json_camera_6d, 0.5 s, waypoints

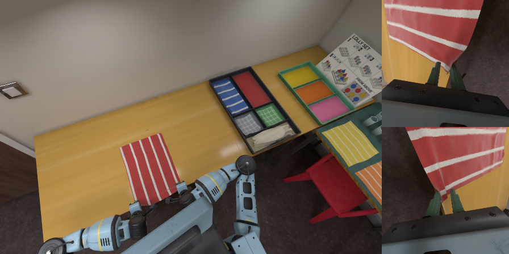R -59 323 1065, -26 -7 96, -31 -94 -15, 24. L -271 403 1013, -26 -7 96, 31 94 15, 24. Base. Camera 1943, 4 -46 -89
{"right": {"position": [-0.059, 0.323, 1.065], "rotation": [-0.914, 0.340, -0.223, -0.312, -0.938, -0.152], "gripper": 0.024}, "left": {"position": [-0.271, 0.403, 1.013], "rotation": [0.915, -0.338, 0.218, 0.311, 0.939, 0.149], "gripper": 0.024}, "base": [0.000, 0.000, 0.000]}

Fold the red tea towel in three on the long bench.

{"right": {"position": [-0.056, 0.329, 1.067], "rotation": [-0.914, 0.340, -0.223, -0.312, -0.938, -0.151], "gripper": 0.012}, "left": {"position": [-0.270, 0.409, 1.015], "rotation": [0.915, -0.338, 0.218, 0.310, 0.938, 0.151], "gripper": 0.012}, "base": [0.000, 0.000, 0.000]}
